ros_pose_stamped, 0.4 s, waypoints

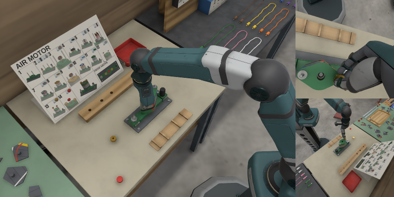R 509 -339 169, 16 -58 -80, -20 77 -60, 10, tips 15 37 125, 21 62 125, 4 63 126. Base. Camera 514 238 964, -2 -58 -82, -100 3 0
pose: {position: {x: 0.5092, y: -0.3387, z: 0.1693}, orientation: {x: -0.123, y: 0.940, z: -0.316, w: 0.043}}
gripper: {position: 0.0099}
thumb: {thumb_x: 0.0151, thumb_y: 0.0375, thumb_z: 0.1249}
index: {index_x: 0.0215, index_y: 0.0617, index_z: 0.1254}
middle: {middle_x: 0.0037, middle_y: 0.0631, middle_z: 0.1258}
base: {forward: 0.0000, left: 0.0000, turn_left: 0.000}

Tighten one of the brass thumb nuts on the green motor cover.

pose: {position: {x: 0.5172, y: -0.3381, z: 0.1669}, orientation: {x: 0.321, y: 0.892, z: -0.299, w: -0.107}}
gripper: {position: 0.0000}
thumb: {thumb_x: 0.0161, thumb_y: 0.0429, thumb_z: 0.1220}
index: {index_x: 0.0205, index_y: 0.0561, index_z: 0.1235}
middle: {middle_x: 0.0042, middle_y: 0.0580, middle_z: 0.1241}
